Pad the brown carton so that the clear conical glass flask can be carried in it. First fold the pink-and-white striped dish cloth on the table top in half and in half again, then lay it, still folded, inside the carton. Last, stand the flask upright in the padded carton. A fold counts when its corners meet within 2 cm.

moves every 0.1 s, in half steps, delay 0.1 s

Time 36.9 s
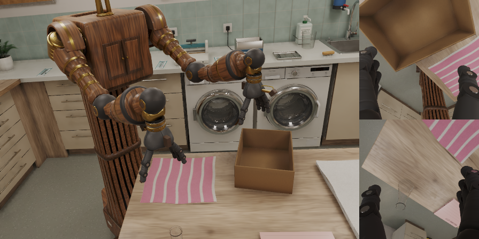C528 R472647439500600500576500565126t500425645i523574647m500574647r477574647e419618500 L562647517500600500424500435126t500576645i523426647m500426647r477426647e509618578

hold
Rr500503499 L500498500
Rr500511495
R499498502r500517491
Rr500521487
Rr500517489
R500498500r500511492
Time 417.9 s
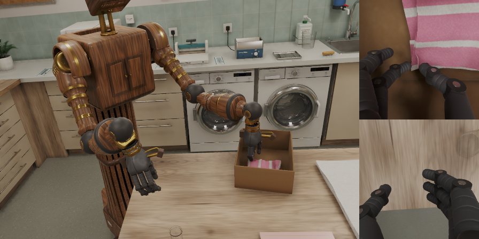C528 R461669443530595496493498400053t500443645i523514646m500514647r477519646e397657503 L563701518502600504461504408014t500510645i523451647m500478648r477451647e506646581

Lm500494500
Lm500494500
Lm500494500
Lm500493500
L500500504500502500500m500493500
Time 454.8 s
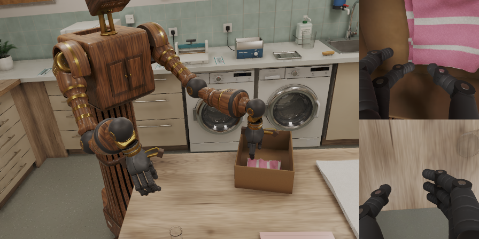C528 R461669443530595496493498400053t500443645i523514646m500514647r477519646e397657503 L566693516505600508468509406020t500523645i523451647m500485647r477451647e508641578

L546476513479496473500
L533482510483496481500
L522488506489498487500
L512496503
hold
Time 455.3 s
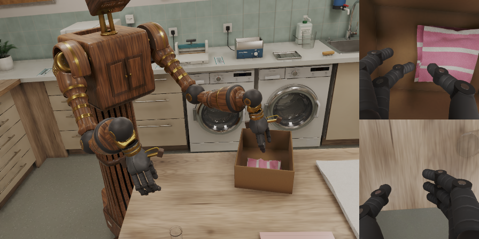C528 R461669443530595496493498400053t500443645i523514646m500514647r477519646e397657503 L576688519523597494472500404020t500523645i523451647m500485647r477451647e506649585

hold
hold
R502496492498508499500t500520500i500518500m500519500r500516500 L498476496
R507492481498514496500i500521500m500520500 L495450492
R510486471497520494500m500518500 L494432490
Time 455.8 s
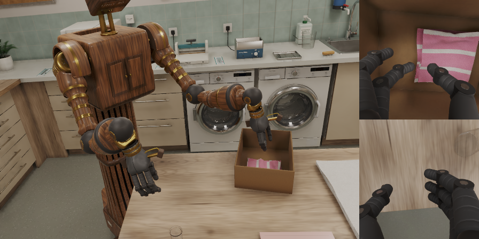C528 R462668441531595493487497401054t500454645i523526647m500526647r477530647e398656502 L576682518523597493472500404020t500523645i523451647m500485647r477451647e507648584

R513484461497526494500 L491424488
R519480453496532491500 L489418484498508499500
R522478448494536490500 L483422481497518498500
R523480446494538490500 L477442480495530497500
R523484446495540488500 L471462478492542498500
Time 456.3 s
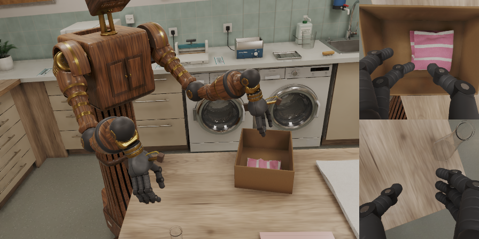C528 R467663427534592480457496410054t500462645i523535647m500535647r477535647e401651498 L571662513524596488459498409020t500523645i523451647m500485647r477451647e507643579

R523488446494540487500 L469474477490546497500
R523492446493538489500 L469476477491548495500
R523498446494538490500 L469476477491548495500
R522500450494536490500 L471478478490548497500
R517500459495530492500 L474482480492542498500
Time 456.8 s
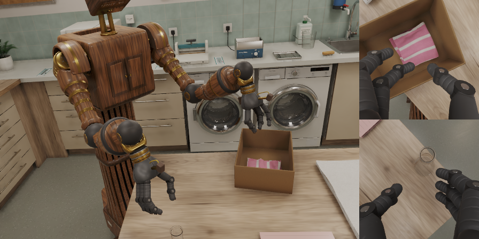C528 R473662411533587463427499432054t500463645i523535647m500535647r477535646e407645496 L563656506518594470422494437020t500523645i523451647m500485647r477451647e505645580

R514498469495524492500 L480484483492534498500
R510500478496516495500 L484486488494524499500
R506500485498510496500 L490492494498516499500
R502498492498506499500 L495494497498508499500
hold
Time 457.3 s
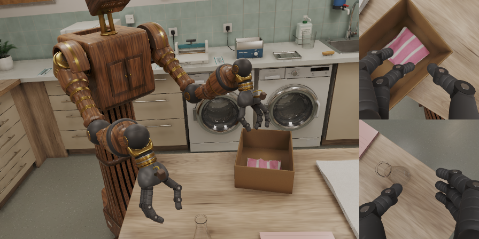C528 R476662405530585457418500443054t500463645i523535647m500535647r477535646e410641495 L559653503512592463411494455020t500523645i523451647m500485647r477451647e505645580

hold
hold
hold
R521500512500496500500
R546500525500492500500
R562498532500490500500
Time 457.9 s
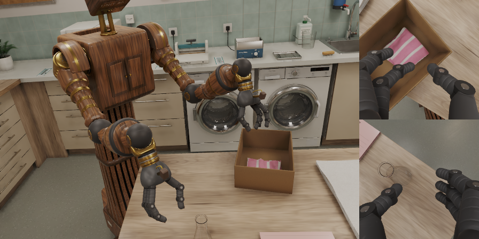C528 R479662407531585457419500441054t500463645i523535647m500535647r477535646e411641496 L559653503512592462411494455020t500523645i523451647m500485647r477451647e505645580

R569498536500488500500
R558498532500490500500
R539498521500494500500
R517500510
hold
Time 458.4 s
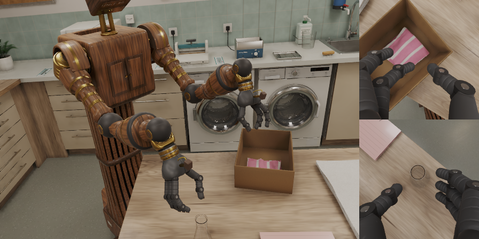C528 R494662415534585460424500435054t500463645i523535647m500535647r477535646e420637500 L559653503512592462411493455020t500523645i523451647m500485647r477451647e505645580

hold
hold
R505516496t500503500i500498500m500498500r500498500
R509534489t500506499i500497500m500497499r500497500
R511542486t500502500i500498500m500498500r500498500
R514540485t500507499i500496500m500495499r500496500
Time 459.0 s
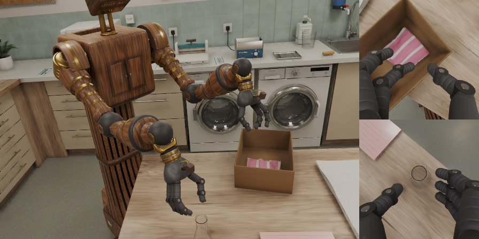C528 R495667413534585460424500435050t500466645i523534647m500533647r477534647e421636499 L559653503512592462411493455020t500523645i523451647m500485647r477451647e505645580

R513536487t500499500i500499500m500501500r500499500
R512532488m500501500
R512526488i500501500r500501500
R509522489
R504512493
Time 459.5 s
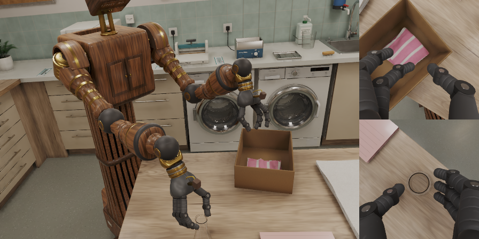C528 R499676409534585460424500435049t500466644i523532647m500533647r477532647e423630497 L559653503512592462411493455020t500523645i523451647m500485647r477451647e505645580

hold
hold
hold
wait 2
Rt500508500i500492500m500492500r500492500
Rt500511500i500488500m500488500r500488500
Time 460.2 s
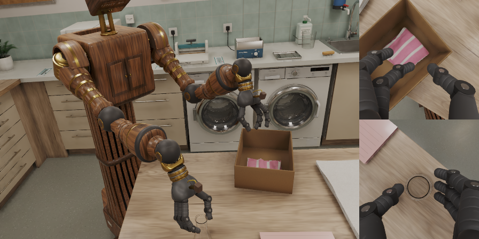C528 R499678408534585460424500435048t500466645i523531647m500532647r477532647e423629497 L559653503512592462411493455020t500523645i523451647m500485647r477451647e505645580

Rt500508500i500493500m500493500r500493500
Rt500508498i500496499m500496499r500496499
Rt500518494i500492497m500491497r500492497
Rt500528488i500486495m500485495r500486495
Rt500527489i500486496m500482495r500486496
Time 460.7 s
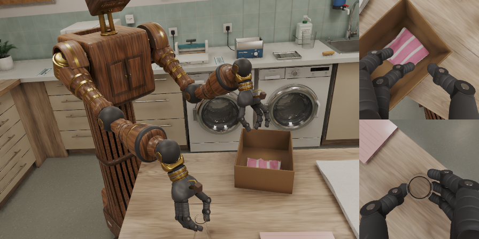C528 R499678408534585460424500435030t500479643i523519645m500527646r477517644e423629497 L559653503512592462411493455020t500523645i523451647m500485647r477451647e505645580

Ri500488496m500477493r500490497
Rt500522491i500488497r500491498
Rt500520492i500489497m500478493r500492498
Rt500518493i500491497m500479494r500494498
R502486501t500516494i500493498m500481495r500496499
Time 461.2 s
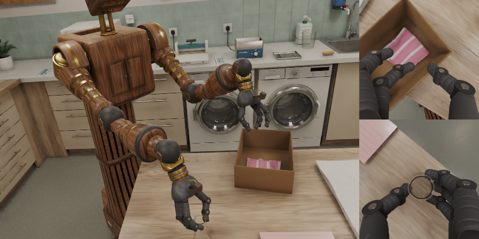C528 R499678408534585460424500435029t500479643i523518645m500526647r477516644e423629497 L559653503512592462411493455020t500523645i523451647m500485647r477451647e505645580

R501462503498498499500t500515495i500494498m500483495r500497499
R507450516498492499500t500513496i500495499r500498500
R516456540500482500500t500512496m500484496r500499500
R524470561500472500500t500511496i500496499m500485496r500500501
R530486571500466500500t500510497i500497499m500486496r500501500
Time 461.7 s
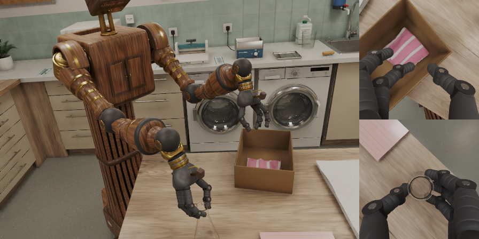C528 R503668416539585464433499425030t500478644i523518645m500526647r477515645e423634500 L559653503512592462411493455020t500523645i523451647m500485647r477451647e505645580

R534496576503464499500t500509497m500487497
R533498578503464499500t500508497i500498499m500488497r500501500
R533500578500464500500t500507498
R535500579500462500500i500499500
R535498579500462500500t500509497i500497499m500486496r500499500
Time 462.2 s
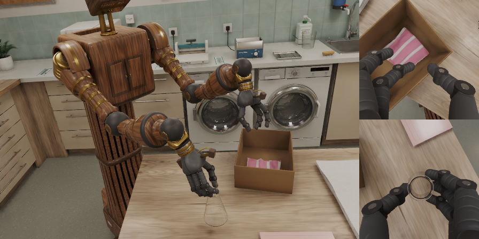C528 R513667438549585481464500407030t500477644i523518645m500526647r477516645e426641508 L559653503512592462411493455020t500523645i523451647m500485647r477451647e505645580

R533498578500464500500
R532502575500466500500
R529512566500468500500
R521522547503478499500
R510530522503490499500
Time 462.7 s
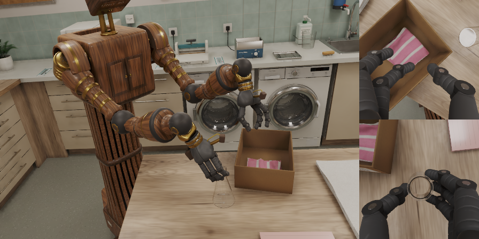C528 R521670457553585496493500400030t500477644i523518645m500525647r477515645e430643516 L559653503512592462411493455020t500523645i523451647m500485647r477451647e505645580

R501526505500496500500
hold
hold
R499498502
hold
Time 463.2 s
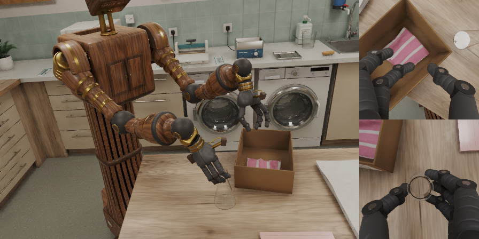C528 R522674458553585497495500400030t500477644i523518645m500525647r477515645e429644516 L559653503512592462411493455020t500523645i523451647m500485647r477451647e505645580

hold
R500506500
R500512500
R497514501
R497512501
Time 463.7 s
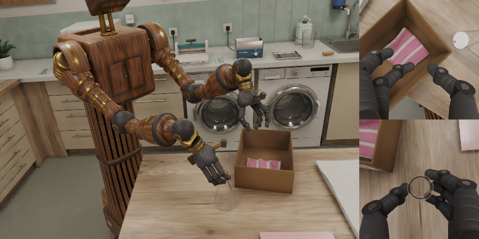C528 R522676458553585497494500400030t500477644i523518645m500525647r477515645e429645516 L559653503512592462411493455020t500523645i523451647m500485647r477451647e505645580

R499508502
hold
hold
hold
Rt500504499i500499500m500494499 Lt500514500i500513500m500480500r500513500
Rt500499500i500500501m500499500
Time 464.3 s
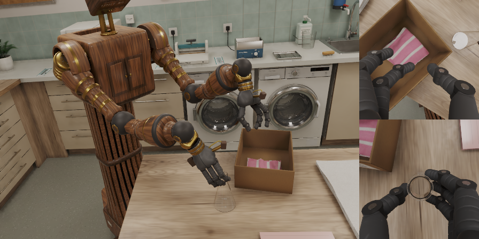C528 R522677458553585497494500400030t500477644i523518645m500525647r477515645e429645516 L559653503512592462411493455020t500523645i523451647m500485647r477451647e505645580

Rt500499500i500502500m500502500r500502500
Rt500498500i500503500m500503500r500503500 Li500505500m500492499r500505500
Rt500497500i500504500m500504500r500505501
R500498500t500491500i500510500m500507500r500512501
Rt500484501i500518501m500514500r500520502
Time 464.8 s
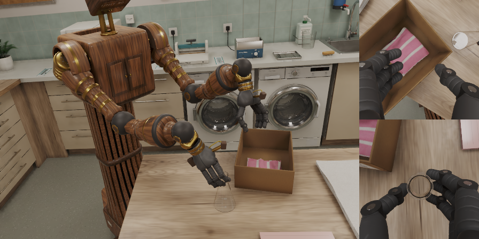C528 R522678458553585497494500400037t500474644i523522646m500529647r477519645e429645516 L559653503512592462411493455054t500536645i523464647m500465646r477464647e505645580

Rt500480500i500522500m500517499r500524501
Rt500484500i500517500m500512499
Ri500510500r500511500
hold
hold
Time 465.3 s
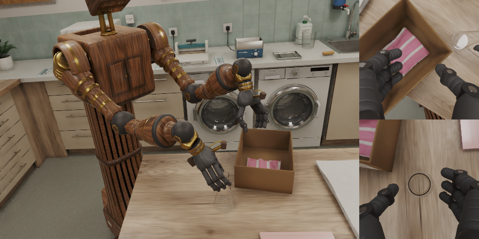C528 R522677458553585497494500400073t500454645i523545646m500545646r477544647e429645516 L559653503512592462411493455054t500537645i523464647m500465646r477464647e505645580

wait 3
R500498500
R496488500
R486472501
R478462501
R476456502
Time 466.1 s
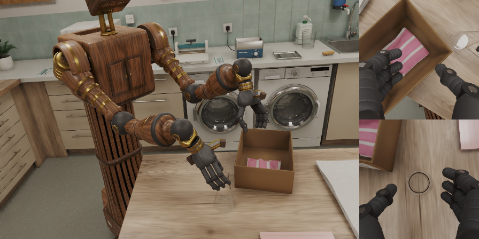C528 R520673458553585497494500400075t500453645i523545646m500546646r477545647e428646516 L559653503512592462411493455054t500537645i523464647m500465646r477464647e505645580

R467454501500502500500 L492500493500504500500
R453456500500506500500 L483502481498512499500
R435464496502512501500 L470504468495524497500
R416472492502518501500 L456506456493534496500
R406478491500522500500 L448508446492538498500
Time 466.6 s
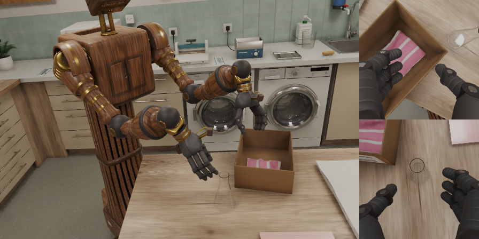C528 R509663458553585494489500401075t500453645i523545646m500546646r477545647e424650517 L555653499509591460407494464054t500537645i523464647m500465646r477464647e503645578

R404482490500522500500 L447508441492540498500
R406482491502520501500 L448510442491540495500
R406482491502522501500 L447512443491540495500
R407484492502522501500 L449512444492536498500
R412484492501520503500 L454512448492532498500
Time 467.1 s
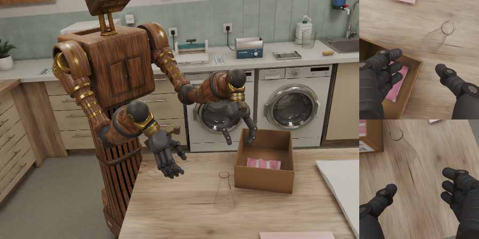C528 R480657455551584482466500406075t500453645i523545646m500546646r477545647e405662515 L539657481494588452400496506054t500537645i523464647m500465646r477464647e496642571

R428486492499516502500 L457514451495530497500
R450490494500512500500 L459516455495528497500
R473494498 L465516461494522499500
R491498499 L473514470496516500500
L482506480497510498500
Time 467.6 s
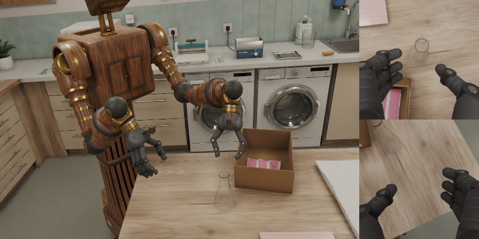C528 R465654453548584477456500410075t500453645i523545646m500546646r477545647e396665512 L528661469484586451405499530054t500537645i523464647m500465646r477464647e494637566

R500500500 L492502493498504499500
hold
hold
hold
L505518496t500497499i500501500m500501500r500501500
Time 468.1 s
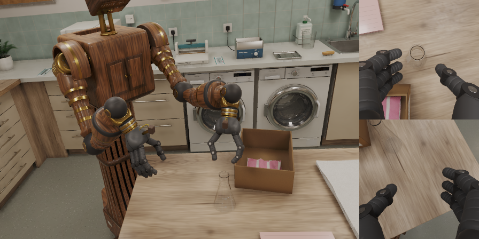C528 R465654453548585477456500410075t500453645i523545646m500546646r477545647e395664512 L526662466482585451406500534054t500537645i523464647m500465646r477464647e493636565

L508534491t500491498i500505499m500504499r500505499
L504538486t500496499i500502500m500502500r500502500
L499536483t500490498i500506499m500505499r500506499
L494534483t500503501i500500501m500500501r500500501
L492532482
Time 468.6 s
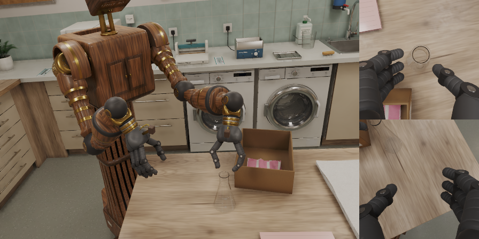C528 R465654453548585477456500410075t500453645i523545646m500546646r477545647e395664512 L527671463482585451406500534043t500529644i523468646m500468646r477468646e494634564

R499498502 L492530482i500498500
L493526484r500499500
L495514492
hold
hold
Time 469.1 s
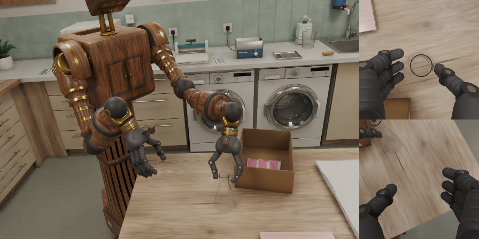C528 R465654453548585477456500410075t500453645i523545646m500546646r477545647e396664512 L525678459482585451406500534049t500534645i523467646m500467647r477467647e494632563

Lt500496500i500504500m500504500r500505500
Lt500489500i500512500m500512500r500512500
Lt500489500
Lt500492498i500503500m500504499r500504499
Lt500482494i500507498m500508497r500508497
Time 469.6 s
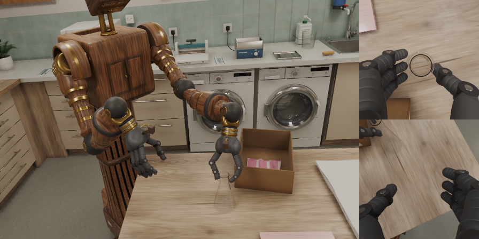C528 R465654453548585477456500410075t500453645i523545646m500546646r477545647e396664512 L525678459482585451406500534034t500527645i523475646m500475647r477475647e494632563

Lt500475490i500510497m500513496r500511496
Li500511496m500515495r500511496
Lt500481492m500518495r500507498
Lt500482493i500512497m500521494r500504500
Lt500484494i500511497
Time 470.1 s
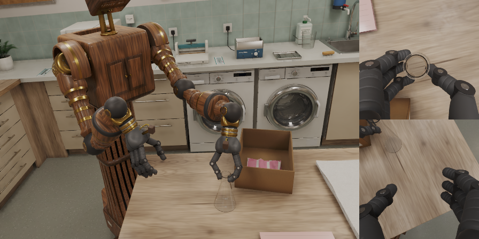C528 R465654453548585477456500410075t500453645i523545646m500546646r477545647e396664512 L525678459482585451406500534029t500519643i523478645m500473647r477487643e494632563

Lt500485495i500510498m500520495r500501501
L500494500t500488496i500508498m500515497r500499501
L500476500t500489497i500506499m500512498r500497501
L500452500t500492498i500504499m500510498r500496501
L498432499t500494498i500503499m500509498r500496501
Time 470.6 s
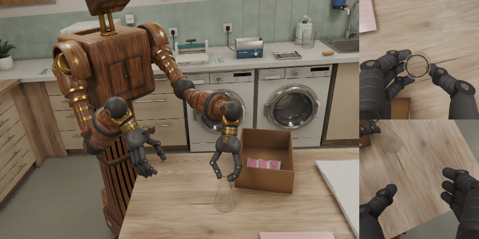C528 R465654453548585477456500410075t500453645i523545646m500546646r477545647e396664512 L525676459482585451406500534029t500521644i523479646m500474647r477487644e494631563

L498418499t500496499i500502499m500508498r500496501
L499412502t500497499r500496501
L501414503t500497499i500501500m500509498
L504416505500498500500m500510498
L512422512500492500500t500494498i500502499m500510497r500501500
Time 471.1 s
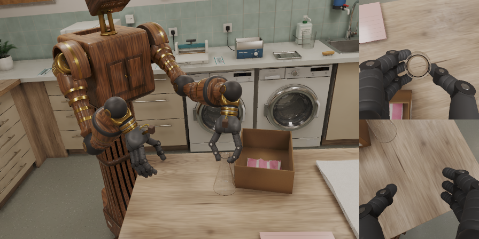C528 R465654453548585477456500410075t500453645i523545646m500546646r477545647e396664512 L525654459482585451406500534031t500523645i523479646m500474647r477482646e494626560

L530444532500480500500t500493498i500503499m500510497
L548468552500466500500t500492498i500503499m500511497r500502500
L561488562500458500500t500491498
L565496564500456500500
L563500563500456500500
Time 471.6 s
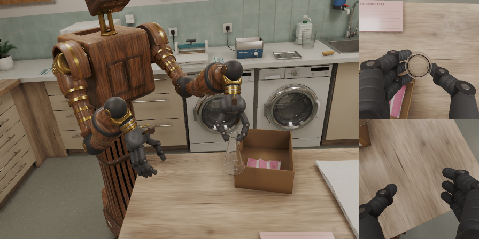C528 R465654453548585477456500410075t500453645i523545646m500546646r477545647e396664512 L538641471497585447400500506030t500523645i523480646m500475647r477483646e497633565

L563500563500456500500t500493498i500502500m500507498r500499500
L563498563500458500500t500495498i500501500
L565498564502458501500t500496498m500506498r500498500
L565498564502456501500t500497499i500501500m500506499
L563500563501456498500t500496499m500509498
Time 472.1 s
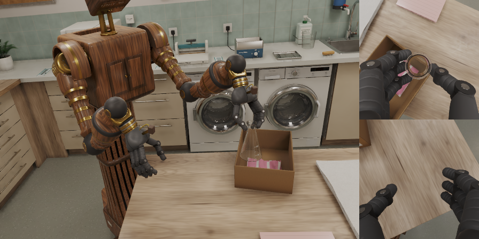C528 R465654453548585477456500410075t500453645i523545646m500546646r477545647e395664512 L556641489518585451406500465031t500523645i523479646m500475647r477482646e502641574

L559510558501458498500t500493498i500502500m500510498r500501500
L553522552500462500500t500491497i500503499m500511497r500502499
L535546535500476500500
L516570516501488498500t500491498r500501500
L503580506t500492498
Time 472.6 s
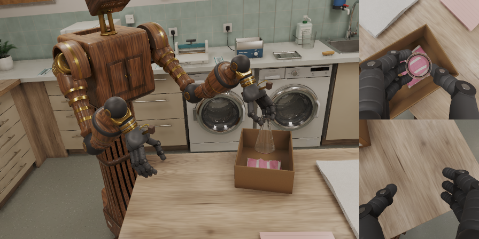C528 R465654454548585477456500410075t500453645i523545646m500546646r477545647e395664512 L570649502533585459422500437030t500523645i523480646m500475647r477483645e504648581

L499574502
L500558500i500501500m500508498
L499540502t500493498m500507498
L499518502t500494498r500499500
hold
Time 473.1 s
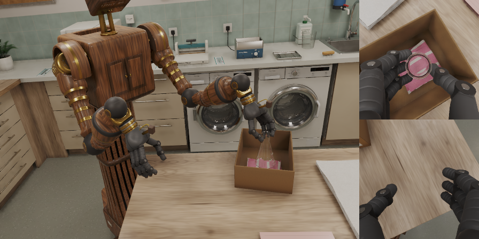C528 R465654453548585477456500410075t500453645i523545646m500546646r477545647e396664512 L570666502534585460423500436030t500523645i523480646m500475647r477483645e501653585

L497498501m500508498
Lt500495499m500509498
hold
hold
L500516500
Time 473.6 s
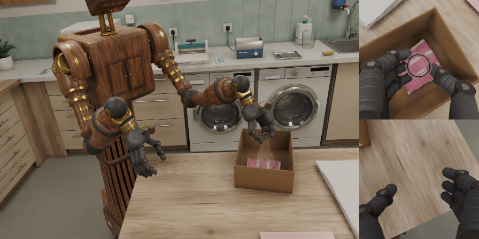C528 R465654453548585477456500410075t500453645i523545646m500546646r477545647e396664512 L570666502534585460423501436030t500524645i523480646m500475647r477482645e500654585

L500530500m500507498
L499532502i500501499
L499524502m500506499
L500520500t500495499
L499516502m500508498
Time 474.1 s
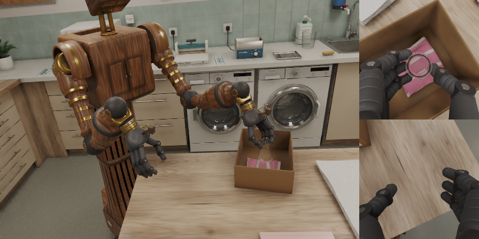C528 R465654453548585477456500410075t500453645i523545646m500546646r477545647e396664512 L570674502534585460423500436031t500524645i523480646m500475647r477482645e499656586

L499510502
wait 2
Lt500496499i500501500m500505499
Lt500499500i500500501m500502500
Lt500501500i500499500m500499500r500499500
Lt500502500i500498500m500498500r500498500
Lt500504500i500496500m500497500r500496500
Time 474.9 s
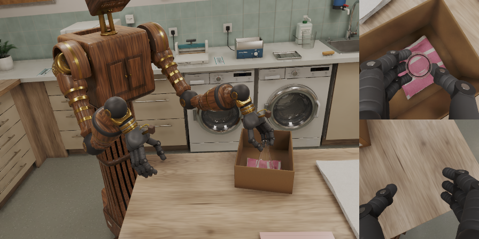C528 R465654453548585477456500410075t500453645i523545646m500546646r477545647e395664512 L570675502534585460423500436033t500525646i523479646m500474647r477482645e499656587

Lt500505500i500495500m500496500r500495500
Lt500512499i500488500m500489499r500486500
Lt500518499i500480500m500482499r500479501
Lt500518499i500482500r500479501
hold
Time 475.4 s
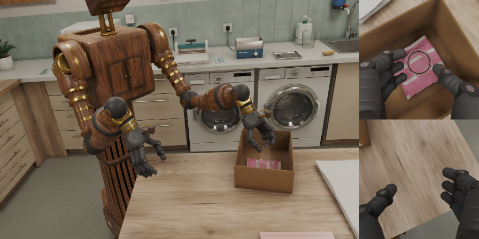C528 R465654453548585477456500410075t500453645i523545646m500546646r477545647e396664512 L570676502534585460423501436053t500535645i523467646m500464647r477469646e499656587

Lt500507500i500494500
Lm500499500
Lt500501500
L500498500
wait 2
L499496502
L493480508
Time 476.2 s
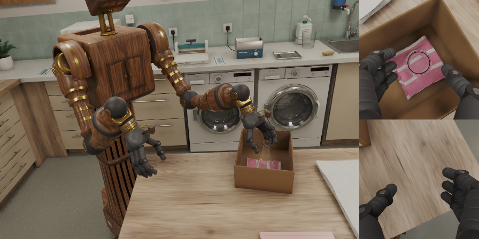C528 R465654453548585477456500410075t500453645i523545646m500546646r477545647e396664512 L570675502534585460423500436075t500547645i523455646m500455646r477455647e499656587

L487462513
L484448519
L482440522
L480428523
L479416525
